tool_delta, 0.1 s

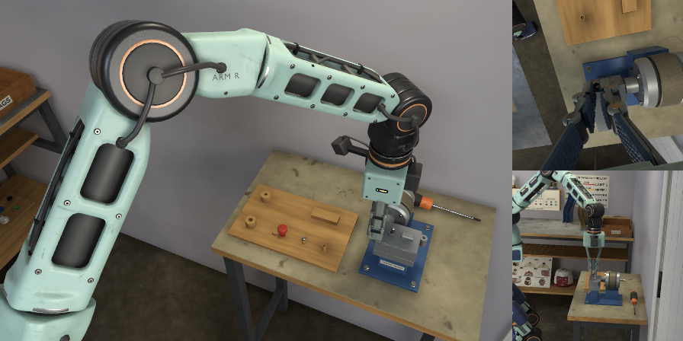R 172 657 486, 2 100 0, 35 -1 94, 8. Base. Camera 773, -5 71 70, 100 8 0

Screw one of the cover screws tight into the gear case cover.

R500500500500500559492 B500500500
